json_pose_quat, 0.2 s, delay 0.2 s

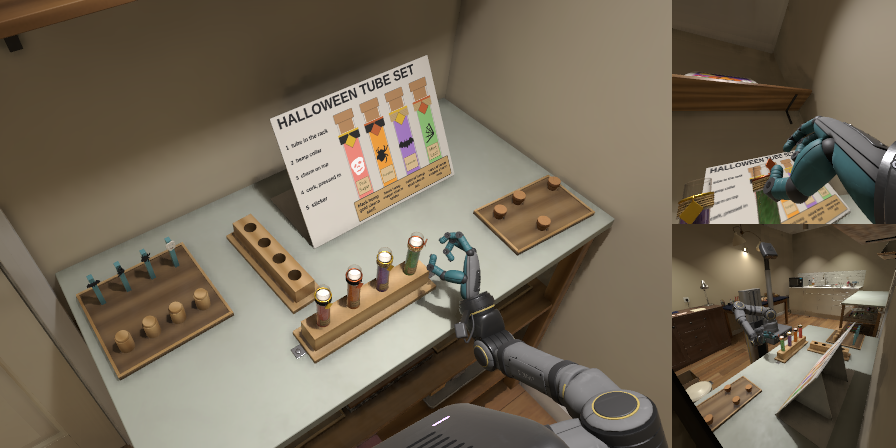R 378 -299 156, 94 32 9, 17 -70 70, 13, tips 15 21 90, 14 57 91, 5 36 63. Base. Camera -69 240 960, 55 -39 -74, -58 -82 0
{"arm": {"position": [0.378, -0.299, 0.156], "rotation": [0.164, 0.577, 0.353, 0.718], "gripper": 0.013, "thumb": [0.015, 0.021, 0.090], "index": [0.014, 0.057, 0.091], "middle": [0.005, 0.036, 0.063]}, "base": [0.000, 0.000, 0.000]}

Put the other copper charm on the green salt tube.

{"arm": {"position": [0.391, -0.294, 0.158], "rotation": [0.161, 0.575, 0.355, 0.719]}}
